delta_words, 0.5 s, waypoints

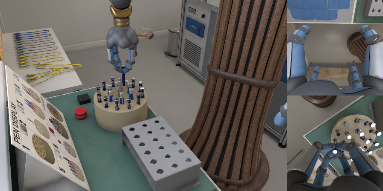R -78 490 938, 0 100 0, -76 0 -65, 9, tips 0 -14 178, 14 -1 178, 0 14 178, -14 0 178. L 395 334 382, 0 100 0, -95 0 32, 195, tips 0 110 179, 110 0 179, 0 -110 179, -110 0 179. Camera 1482, 1 56 83, 100 -1 0

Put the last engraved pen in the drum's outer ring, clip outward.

R down 46 tipaway 0 close 9t500507496i490500495m500489494r510501495 L right 0
